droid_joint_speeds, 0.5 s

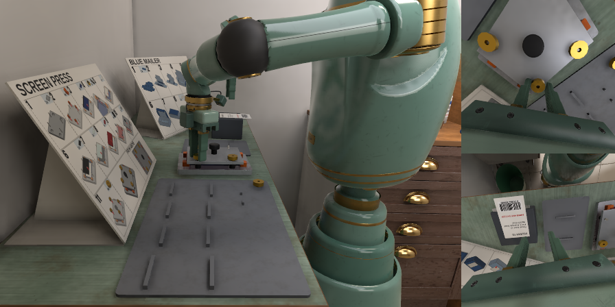R joints 74 72 -65 133 126 -118 92, 361 -299 162, 0 0 -100, -13 99 0, 40. L joints 89 17 -99 94 108 -94 142, 457 34 53, 0 0 -100, -57 82 0, 29. Torso joints 303. Base. Camera 429 876 334, -6 -95 -31, -100 5 5

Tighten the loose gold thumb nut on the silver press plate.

[0.00, 0.00, 0.00, 0.00, 0.00, 0.00, 0.00, 0.64, -0.03, 0.01, 0.03, 0.00, 0.00, -0.04, 0.02, 0.79, -0.001, 0.000, 0.000, 0.000]
